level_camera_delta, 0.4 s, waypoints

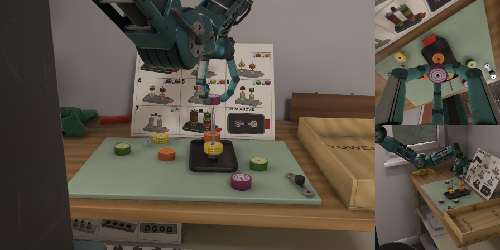R 61 176 843, 0 100 0, 48 0 -88, 36, tips 0 -26 152, 23 13 152, -23 13 152. Camera 331, 0 28 96, 100 0 0

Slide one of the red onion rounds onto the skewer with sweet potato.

R500509500500500500485t500511495i484491493m516491493
